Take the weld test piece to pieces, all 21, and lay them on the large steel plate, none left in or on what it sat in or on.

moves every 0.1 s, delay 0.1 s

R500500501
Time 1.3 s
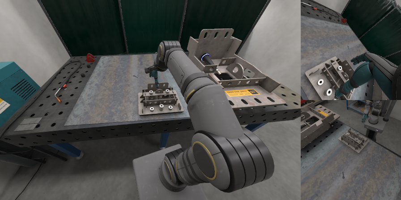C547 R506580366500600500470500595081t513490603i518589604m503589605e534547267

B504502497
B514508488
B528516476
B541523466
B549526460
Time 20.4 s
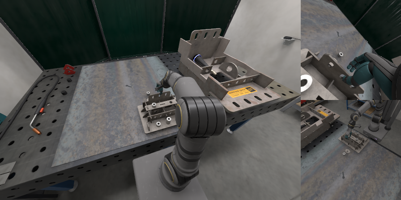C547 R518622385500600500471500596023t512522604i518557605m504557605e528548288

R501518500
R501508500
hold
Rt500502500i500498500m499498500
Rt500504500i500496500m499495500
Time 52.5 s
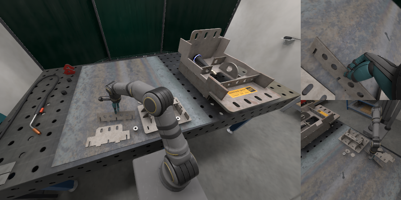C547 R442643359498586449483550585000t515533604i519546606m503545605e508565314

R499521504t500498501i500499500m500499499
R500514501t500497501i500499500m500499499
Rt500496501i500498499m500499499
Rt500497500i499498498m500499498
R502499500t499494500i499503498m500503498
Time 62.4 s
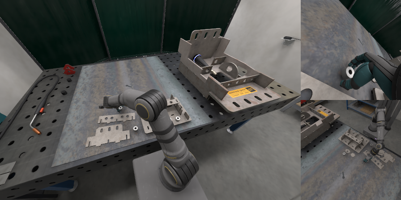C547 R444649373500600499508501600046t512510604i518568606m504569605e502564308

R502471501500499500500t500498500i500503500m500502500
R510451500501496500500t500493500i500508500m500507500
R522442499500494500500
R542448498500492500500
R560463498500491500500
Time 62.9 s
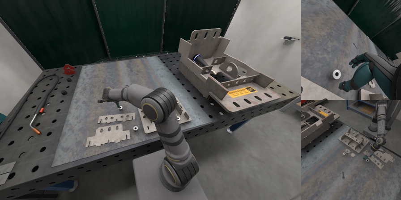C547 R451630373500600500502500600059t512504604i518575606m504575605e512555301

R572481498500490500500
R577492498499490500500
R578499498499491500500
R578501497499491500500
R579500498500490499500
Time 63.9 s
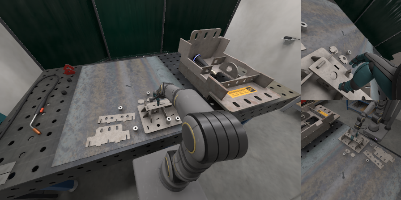C547 R517626370499600500474500597060t512503604i518576606m504575605e531546275

R524506500
hold
R502501501
hold
hold
R500512500500499499500
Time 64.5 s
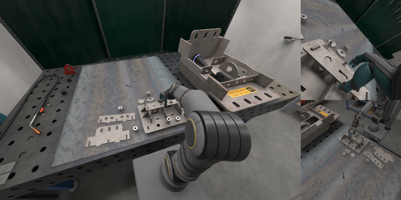C547 R523627370500600500472500596060t512503604i518576606m504575605e532546275

R500521500
R500520500499499500500t501506500i500496500m500495500
R500510500
R500503500500499500500i500496500m500495500
Rt500505500i500496500m500495500
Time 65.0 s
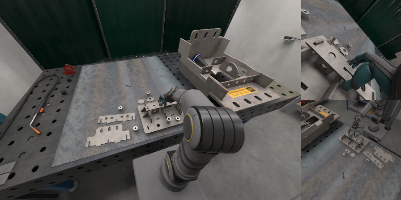C547 R523633370500600499471501596051t513508604i518572606m504571605e531547278

Rt500505500i500496500m500495500
Ri500495500m500495500
Rt500504500i500495500m500495500
Rt500499500i500495500m500500499
R500499501t499500500i500499500m500499500
R501497500t500509499i500495499m500497499
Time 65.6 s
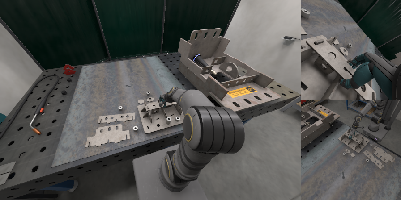C547 R523634370501600500470500595042t513512605i518566606m504567605e531547278

R501494500t501519497i499490498m500493499
R501491500t502524495i499485497m500491498
R500486501
R501480501t502524494i500484497m500490498
R501478501
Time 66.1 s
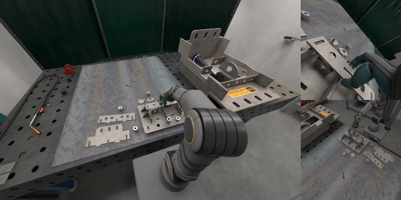C547 R523629370501600500470500595039t513514605i518565605m503565605e532546276

hold
hold
hold
hold
R490493507
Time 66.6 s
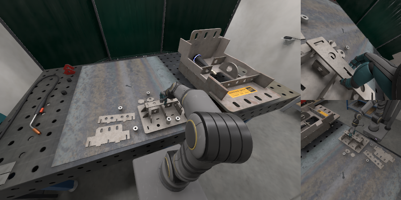C547 R523626370501600500470500595039t513514605i518565605m503565605e532546275

R478489516500501500500
R460489528
R446492537500502500500
R437495544
R433497546500502501500
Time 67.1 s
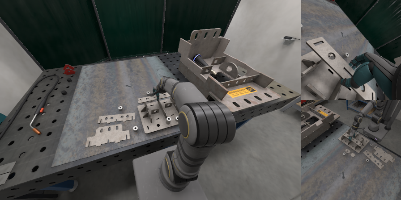C547 R509623380501600499472501596039t513514605i518565605m503565606e529547282

R433499546501502501500
R432500545501502500500
R432500545501502500500
R432500544501502500500
R434506543501502501500
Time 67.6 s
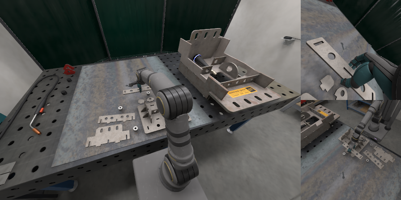C547 R476623402501600499475502597039t513514605i518565605m503565606e515558308

R437515541501502501500
R448535534501502501500
R463551525501502500500
R479559514
R490555507501501500500
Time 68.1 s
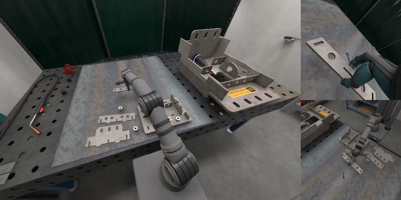C547 R455637415501600498478502598039t513514605i518565605m503565606e503577322

R498541503
R501527501t501518496i499488498m500493498
R502512500t500506499i500496499m500498499
Rt500499500i500501500m500501500
R501499500t500499500
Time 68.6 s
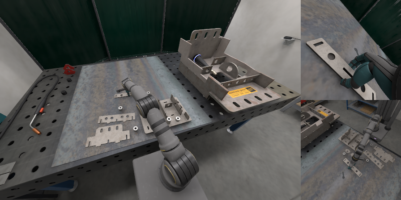C547 R453652416501600499479501598040t513513605i518565605m503565605e499586325

Rt500499500i500502500m500502500
Rt500498500i500503500m500503500
Rt500494500i500506500m500506500
Rt500490500i500509500m500509500
Rt500492500i500507500m500507500
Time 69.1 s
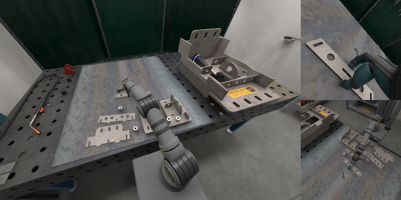C547 R453652417501600499479501598053t513507605i518572605m503572606e499586325

Rt500496500
hold
hold
R502484500
R503467499500500501500t500502500i499497500m500497500
R509445494500499502500t500508500i499492500m500492500
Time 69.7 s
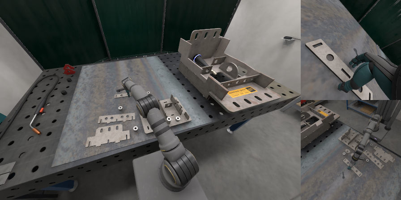C547 R454648416500600499479501598060t513503605i518575605m503575605e500584325

R517435487t500511500i500488500m500488500
R532442473499498503500t500511500i500488500m500488500
R544458460499498503500t500510500i500488500m500488500
R554477450499498504500t500510500i500495500m500494500
R558490445499498503500t500505500i500495500m500494500
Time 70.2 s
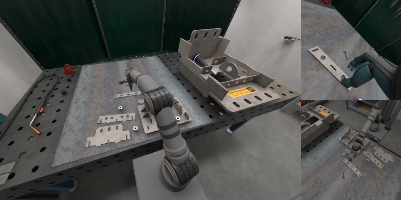C547 R465627406496600500476500597031t513516605i518559605m503560606e508566315

R559498443498497503500t500504500i500497500
R559500444497497503500t500502499m500498499
R559500445497498503500t501510497i500493498m500496498
R560501445498498503500t500502500i500499500m501500500
R560505446498498503500
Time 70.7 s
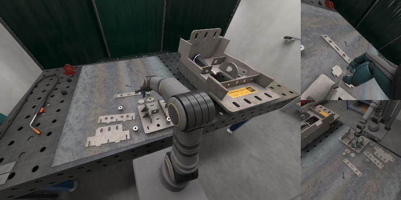C547 R491625382491600498473500596016t513525603i518553605m503554604e525549292

R557511449498498503500i500503501m500501501
R543519461498498502500
R528524474
R513519488
R506511495499500500500
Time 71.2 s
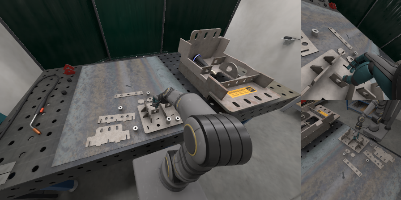C547 R510631363487599497470500596020t513523605i518556605m503555605e531546273

hold
R501501500
R500500501
hold
hold
R497506500
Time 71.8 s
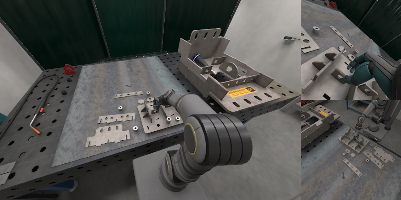C547 R511633363487599496471500596020t513523605i518556605m503555605e531546274

R495513499
R496519499
R498518500
R500513501
hold
